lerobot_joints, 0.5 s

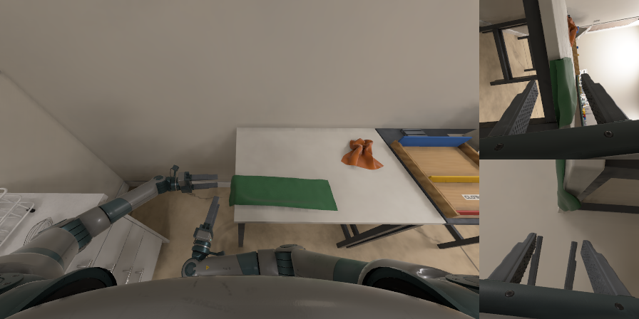R joints 15 -5 -96 79 -71 -106 13, 418 107 -5, 98 -21 -2, 0 8 -100, 72. L joints 24 42 -56 78 150 -53 -27, 530 121 -4, 13 -99 -11, -1 -11 99, 70. Torso joints 797. Base. Head 0 52. Camera 129 3 687, 61 0 -79, 0 -100 0
{"right_j1.pos": 15.4, "right_j2.pos": -5.0, "right_j3.pos": -96.1, "right_j4.pos": 79.1, "right_j5.pos": -71.0, "right_j6.pos": -106.3, "right_j7.pos": 12.6, "right_grip.pos": 56, "left_j1.pos": 24.3, "left_j2.pos": 41.8, "left_j3.pos": -56.2, "left_j4.pos": 77.8, "left_j5.pos": 149.7, "left_j6.pos": -52.7, "left_j7.pos": -27.5, "left_grip.pos": 55, "t1.pos": 797.0, "forward.pos": 0.0, "left.pos": 0.0, "turn_left.pos": 0.0, "pan.pos": -0.1, "tilt.pos": 52.0}

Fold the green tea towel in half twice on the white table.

{"right_j1.pos": 14.4, "right_j2.pos": -0.6, "right_j3.pos": -92.8, "right_j4.pos": 83.2, "right_j5.pos": -73.6, "right_j6.pos": -100.2, "right_j7.pos": 9.9, "right_grip.pos": 56, "left_j1.pos": 22.9, "left_j2.pos": 36.4, "left_j3.pos": -51.4, "left_j4.pos": 74.6, "left_j5.pos": 145.2, "left_j6.pos": -56.4, "left_j7.pos": -24.6, "left_grip.pos": 55, "t1.pos": 796.1, "forward.pos": 0.0, "left.pos": 0.2, "turn_left.pos": 0.0, "pan.pos": 0.0, "tilt.pos": 52.0}
